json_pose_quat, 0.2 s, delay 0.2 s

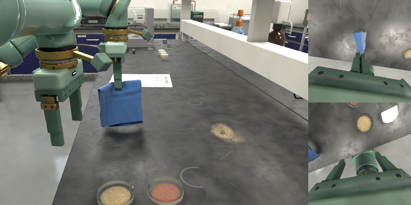R 443 -73 135, 0 0 -100, -17 -99 0, 90. L 536 163 143, -1 0 -100, -5 -100 0, 4. Camera 558 -521 363, 11 92 -38, 99 -11 1
{"right": {"position": [0.443, -0.073, 0.135], "rotation": [0.001, -0.996, 0.084, -0.002], "gripper": 0.090}, "left": {"position": [0.536, 0.163, 0.143], "rotation": [0.002, 1.000, -0.023, -0.003], "gripper": 0.004}}

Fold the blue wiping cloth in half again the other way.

{"left": {"gripper": 0.006}}
